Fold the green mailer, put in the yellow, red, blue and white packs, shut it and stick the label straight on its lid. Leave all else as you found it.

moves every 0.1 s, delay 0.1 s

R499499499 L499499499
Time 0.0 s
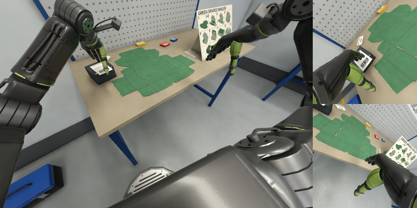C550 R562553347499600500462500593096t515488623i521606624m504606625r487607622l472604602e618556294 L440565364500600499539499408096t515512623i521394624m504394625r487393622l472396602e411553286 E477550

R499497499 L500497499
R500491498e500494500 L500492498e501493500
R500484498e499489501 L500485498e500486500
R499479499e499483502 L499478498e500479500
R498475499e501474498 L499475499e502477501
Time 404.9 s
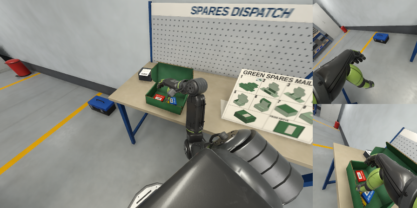C545 R508597365468592523449463578080t515500625i521594625m504594625r487595622l472596607e546625299 L344598282509599510565502424080t515501624i521406625m504406626r487405622l473404607e377572188 E465545

R487510470496483497500e517501494 L486502492497490499500
R489511470496484497500e528499494 L496499497
R495508481496490498500e521498497
R500502494 L502498500
hold
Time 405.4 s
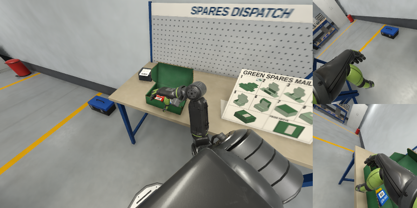C545 R503601352468594509430470565080t515500625i521594625m504594625r487595622l472596607e554626297 L339600279510599508574498432080t515501624i521406625m504406626r487405622l473404607e377572189 E465545

R501499500
hold
hold
L502498499
L502497499
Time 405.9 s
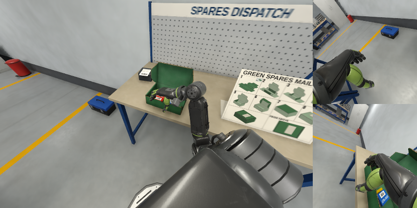C545 R503602352468594508430471565080t515500625i521594625m504594625r487595622l472596607e555625297 L339600279509599507573498432080t515501624i521406625m504406626r487405622l473404607e377572189 E465545

L501498499
hold
hold
hold
E508500
E532500
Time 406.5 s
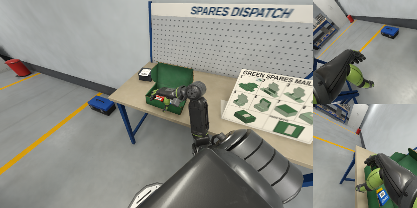C545 R503602352468594508431471566080t515500625i521594625m504594625r487595622l472596607e555625296 L339600280510599507573498432080t515501624i521406625m504406626r487405622l473404607e376572190 E465545

E564500
E593500
E607500
E602500
L501498499 E576500
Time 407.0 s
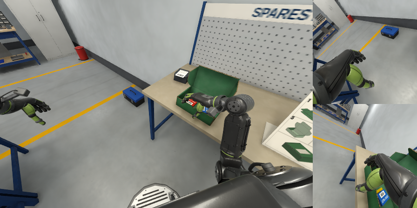C545 R556602338475594521466471589080t515500625i521594625m504594625r487595622l472596607e578625266 L376600345512599503536498407080t515501624i521406625m504406626r487405622l473404607e371572248 E491545

hold
hold
hold
hold
hold
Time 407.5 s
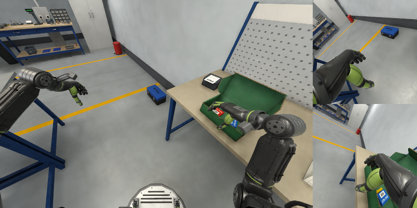C545 R571602328478594525480471594080t515500625i521594625m504594625r487595622l472596607e582625254 L395599362512599501521498402080t515501624i521406625m504406626r487405622l473404607e375572267 E500545

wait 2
B500500499
B502501495
B504502488
B507503481
B509504475
B511506468
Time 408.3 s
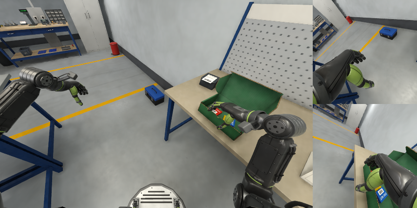C545 R571601329478594525480471593080t515500625i521594625m504594625r487595622l472596607e582625254 L395599362512599501521498402080t515501624i521406625m504406626r487405622l473404607e375572270 E500545

B513507462
B515507456
B517508451
B519509446
B521509441
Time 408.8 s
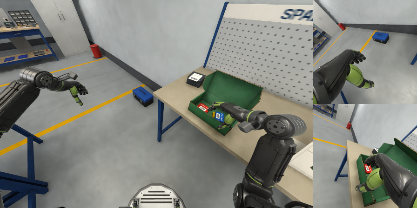C545 R571601329478594525480471593080t515500625i521594625m504594625r487595622l472596607e582625253 L395599362512599501521498402080t515501624i521406625m504406626r487405622l473404607e375572271 E500545

B522510436
B524511432
B526511428
B526512425
B527512422
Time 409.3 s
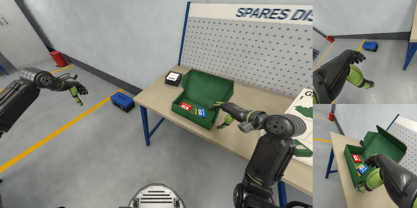C545 R571601329478594525480471593080t515500625i521594625m504594625r487595622l472596607e583625254 L395599362512599501521498402080t515501624i521406625m504406626r487405622l473404607e375572268 E500545

B528512420
B529512419
B530513416
B530513416
B529513416
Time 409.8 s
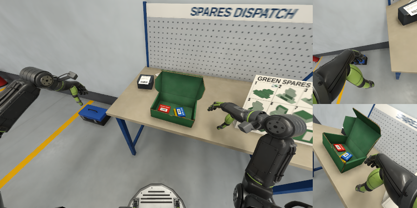C545 R571602328478594525480471594080t515500625i521594625m504594625r487595622l472596607e583625254 L395599362512599501521498402080t515501624i521406625m504406626r487405622l473404607e375572267 E500545

B529512417
B529512418
B529513419
B528512421
B527512424
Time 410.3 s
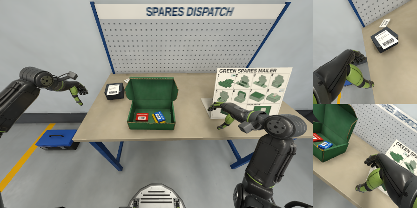C545 R571602328478594525480471594080t515500625i521594625m504594625r487595622l472596607e583625253 L395599362512599501521498402080t515501624i521406625m504406626r487405622l473404607e376572272 E500545

B526511426
B524511430
B523510434
B521510439
B520509443
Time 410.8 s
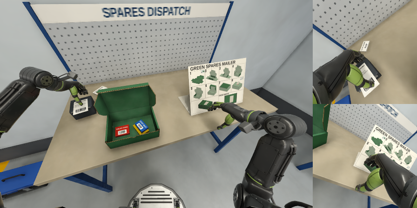C545 R571602328478594525480471594080t515500625i521594625m504594625r487595622l472596607e583625253 L395599362512599501521498402080t515501624i521406625m504406626r487405622l473404607e375572267 E500545

B518509448
B516508454
B514507459
B512505465
B510504472
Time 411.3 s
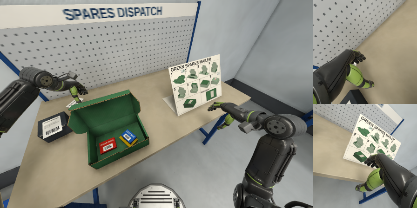C545 R571602328478594525480471594080t515500625i521594625m504594625r487595622l472596607e583625253 L395599362512599501521498402080t515501624i521406625m504406626r487405622l473404607e375572269 E500545

B508504478
B505503485
B503502491
hold
hold
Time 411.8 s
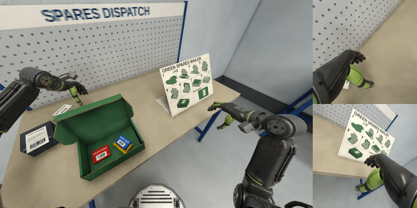C545 R571601328478594525480471594080t515500625i521594625m504594625r487595622l472596607e583625253 L395599362512599501521498402080t515501624i521406625m504406626r487405622l473404607e375572267 E500545

hold
hold
hold
L492501503495495498500t500501500i500499500m500499500r500499500l500499500
L483503507490489496500t500502500i500498500m500498500r500498500l500498499
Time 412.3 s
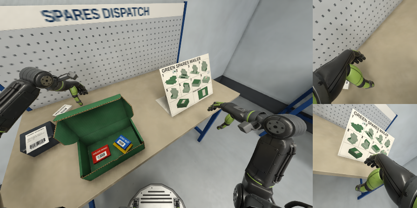C545 R571602328478594525480471594080t515500625i521594625m504594625r487595622l472596607e582625254 L395599362512599501521498402080t515501624i521406625m504406626r487405622l473404607e375572267 E500545

L480504509488487495500
L480505508488486494500t500502500i500498500m500497500r500497500
L479505507490486494500r500498500
L477505507491485495500t500502500i500498500m500498500r500498500l499497499
L475505506492484496500
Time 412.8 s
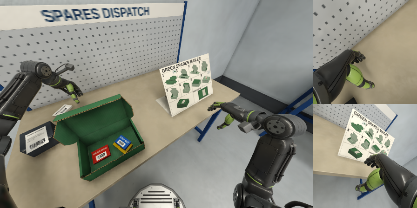C545 R571602328478594525480471594080t515500625i521594625m504594625r487595622l472596607e582625253 L383603366526595484544473414086t515503624i521403625m504403626r487402622l473404607e382571281 E500545

L474505505494484496500t500502500i500498500m500498500r500498500l499497499
L472506504495483498500
L472507504496482499500
L471506503499482501500
L471506501500482503500
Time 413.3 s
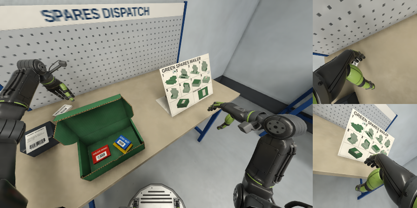C545 R571602328479594525480471594080t515500625i521594625m504594625r487595622l472596607e583625253 L370606369537591483565462434090t515506624i521401625m504401626r487400622l472402605e388567288 E500545

L472506499501483506500
L473505498502484509500
L475505497502485511500
L478504496502486512500
L481503495501487514500
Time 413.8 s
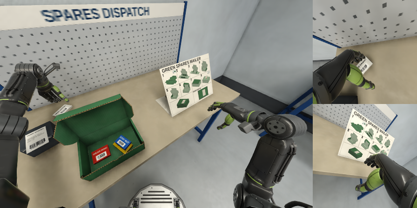C545 R571602328478594525480471594080t515500625i521594625m504594625r487595622l472596607e583625253 L354610370529596496586472457090t515506624i521401625m504401626r487400622l472402606e389566289 E500545

L482503495500488515500
L485503496500489515500
L487503496500490514500
L493501497500494509500
L499499498
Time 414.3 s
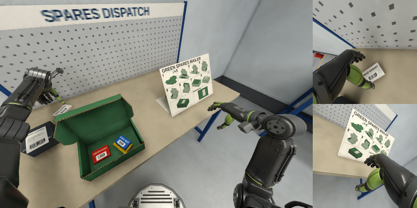C545 R571602328478594525480471594080t515500625i521594625m504594625r487595622l472596607e582625253 L343613368503600500598497478090t515506624i521401625m504401626r487400622l472402606e388569288 E500545

hold
hold
L502521494500499500500
L503540491500498500500e498515493
L502535493
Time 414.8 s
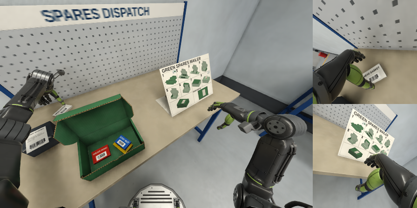C545 R571602328478594525480471594080t515500625i521594625m504594625r487595622l472596607e582625253 L342617367500600500598500480090t515506624i521401625m504401626r487400622l472402606e388571287 E500545

L501517497
L501510498
L501508499
L501505499
hold
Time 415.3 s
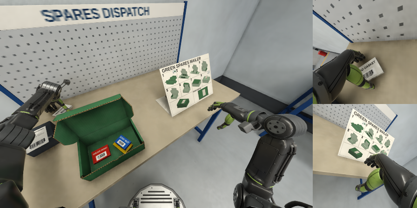C545 R571601328478594525480471594080t515500625i521594625m504594625r487595622l472596607e583625253 L343629365500600500598500481090t515506624i521401625m504401626r487400622l472402606e388575286 E500545

hold
hold
Lt500488500i500512500m500512500r500511500l500510504
L501500499l500511504
Lt500489500i500511500m500512500r500511500l500511503
Lt500489500i500511500m500512500r500511500l500511500
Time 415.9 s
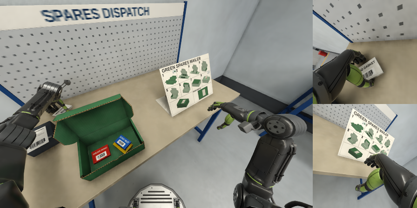C545 R571601328478594525480471594080t515500625i521594625m504594625r487595622l472596607e582625254 L342629366499600500598501481069t515495624i521412625m504410625r487411622l473415610e388575286 E500545

Lt500488500i500512500m500512500r500512500
L502499499t500489500i500506500m500512500r500510500
Lt500502500i499500500m500505500
Lt501493500i500505500m500501500r500501500l500502500
L501499498t501474496i500514498m500505499r500503499
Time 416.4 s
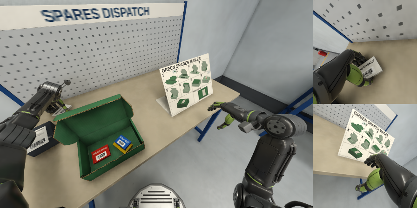C545 R571601328478594525480471594080t515500625i521594625m504594625r487595622l472596607e583625254 L343629366500600500598500481056t515491625i521420626m504421625r487422622l472421609e388575286 E500545

L501498498t503455488i500523495m500510498r501505499
L501494499t504452485i499526494m500512497r501507499
L501486499t504452483i499529492m501516496l500503500
L500479499l500504500
L500477499t502456485i499528493m501515496
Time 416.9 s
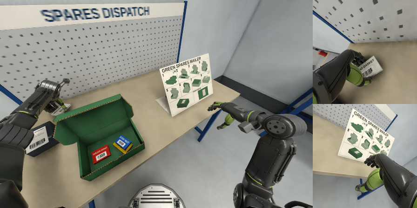C545 R571601328478594525480471594080t515500625i521594625m504594625r487595622l472596607e583625253 L343625365500600500598500481050t516486625i521421625m504421625r488422622l473425609e387574286 E500545

L501482498t501462489i499523495m500512497r500506499
Lt499470493i500519496m500510498r500504499
L501497499t498479497i500514498m500508499r500503499
Lt498485498i500511499m500506499r500502500
Lt498488498i500509499m500505499r500501500
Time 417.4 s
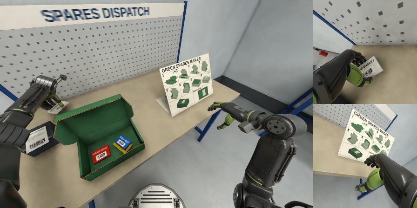C545 R571601328478594525480471594080t515500625i521594625m504594625r487595622l472596607e583625253 L343620365500600500598500481052t515489625i521422625m504422625r487422621l473427609e387572285 E500545

Lt499488499i500508499m500504499
L505497500t500480497i500511498m501506499r500502500
L521490503500506500500t502466493i499518497m501509498r501504499
L538483506499513500500t505451484i499526493m501514496r501506499
L545480505499516500500t505450483i499527493m500514496
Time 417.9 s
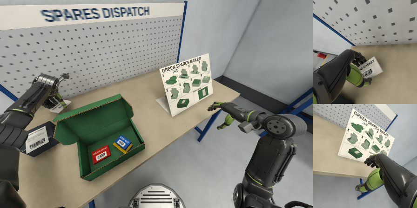C545 R571601328478594525480471594080t515500625i521594625m504594625r487595622l472596607e583625253 L351617367500600499596500472051t514488624i521422625m504422625r488422622l473427609e385573283 E500545

L547480503500516500500t505451484m500515496r500506499l500501500
L547479501500516500500t504455486i499526494m500514497
L547479500500516500500t503461490i499522495m500512497r500505499e495495495
L547479498501516500500t502469494i499518497m500510498r500504500
L547479495501516499500t501478497i500513498m500507499r500502500
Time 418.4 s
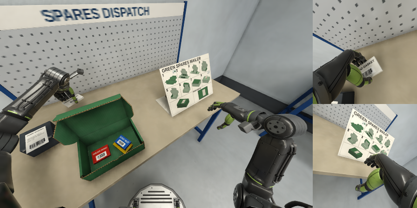C545 R571601328478594525480471594080t515500625i521594625m504594625r487595622l472596607e583625254 L376606368499600500583501445051t514488624i521422625m504422625r487422621l473428609e382571280 E500545

L546479493501516499500t501484498i500510499m500506499
L546479492502516499500t501487499i500508499m500505499
L546479490502516499500t501485499i500509499
L542480489502515499500t501476496i500513498m500507498
L525487492501509500500t503462491i499520496m501511498r500504499
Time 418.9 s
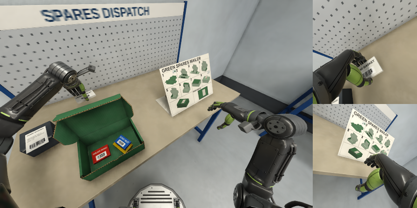C545 R571601328478594525480471594080t515500625i521594625m504594625r487595622l472596607e582625254 L401596364500600504563503423052t515490625i521422626m504422625r487422622l473428609e381571278 E500545

L508495496t504450483i499527493m501514496r500506499
hold
L500499500500500499500t504454485
Lt503460489i499523495m500513497r501505499
Lt501467492i500520496m500511497r501504500 B496499507
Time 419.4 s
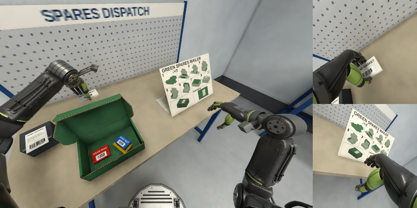C545 R571601328478594525480471594080t515500625i521594625m504594625r487595622l472596607e583625254 L403595364501600504561503421050t515487624i521422626m504422625r487422621l473428609e381571279 E500545

Lt500475495i500515497m500508498r500503500 B488497520
Lt499482498i500512499m500507499r500502500 B479495535
Lt499486499i500509499m500505499r500502500 B472494547
Lt499488499i500508499r500501500 B465492557
Lt500482498i500509499 B460490565
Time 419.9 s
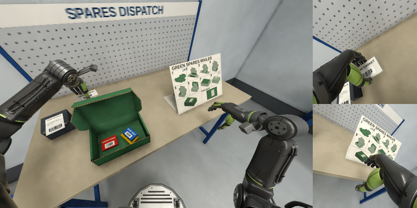C545 R571601327478594525480471593080t515500625i521594625m504594625r487595622l472596607e583625253 L403595363501600504561503421053t514490625i521423626m504422625r487422622l473428609e381570277 E500545

Lt502473496i499513498m500507499r500503500 B458489570
Lt503460490i499520495m500511497r500504499 B457489573
Lt505451484i499526493m501514496r501506499 B457489573
Lt504453485 B460489568
Lt504456486i499525494 B463490562
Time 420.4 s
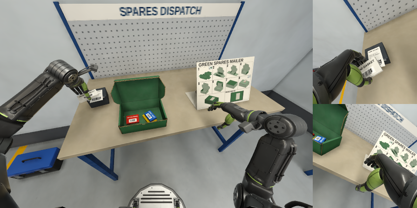C545 R571601328479594525480471593080t515500625i521594625m504594625r487595622l472596607e583625254 L403595364501600504561503421050t515488624i521422625m504422625r488422622l473428609e381571279 E500545

Lt503461489i499522495m500512497r500505499 B468492553
Lt502468493i499519497m500510498r500504499 B475494542
Lt500476496i500514498m500508498r500503500 B483496529
Lt500482498i500511499m500506499r500502500 B492499515
Lt499486499i500509499m500505499r500501500
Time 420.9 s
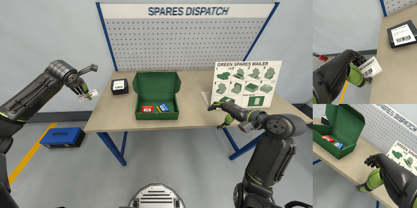C545 R571601329478594525480470593080t515500625i521594625m504594625r487595622l472596607e582625255 L403594364501600505561503421052t515489625i521422626m504422626r487422622l473428609e381571280 E500545

Lt499489499i500508499m500504499
Lt500483498i500509499m500505499
Lt501472495i500515497m500508498r500503500
Lt503458489i499522495m500512497r500505499
Lt504449483i499527493m501515496r500506499
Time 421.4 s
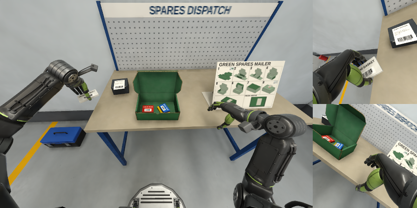C545 R571601328478594525480471594080t515500625i521594625m504594625r487595622l472596607e582625253 L403595364501600504561503421052t514489624i521422626m504422625r487422622l473428609e381571278 E500545

Lt504451484
Lt504455486i500525494m501514496
Lt503460489i499522495m500512497
Lt502469493i499518496m500510497r501504500
L513499495501503501500t501477496i499514498m500508498r500503500
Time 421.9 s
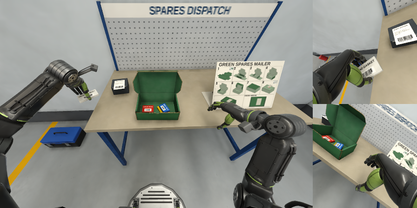C545 R571601328478594525480471594080t515500625i521594625m504594625r487595622l472596607e582625254 L403595364501600504561503421051t515488624i521422626m504422625r487423622l473428609e381571279 E500545

L531500490502507503500t500482498i500511499m500506499r500502500
L543502488503510504500t499486499i500509499m500505499
L546502488503510503500t499488499i500508499m500504499r500501500
L547502489503511503500t500482498i500509499m501505499r500502500
L547502490503511503500t501471495i500514497m501508498r500503499
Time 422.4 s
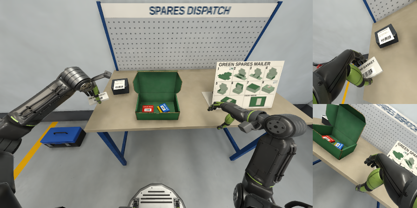C545 R571601328478594525480471594080t515500625i521594625m504594625r487595622l472596607e582625254 L421596359497600509549509413053t514490625i521422626m504422625r487422622l473428609e383573281 E500545

L546502491503510503500t503458489i500521495m501512497r501505499e514505515
L546501492504510502500t504451484i499526493m500514496r501506499
L546500492505510502500t504452485
L546501493504510502500t504455487i499524494r500505499
L545501495504510501500t503460489i499522495m500512497
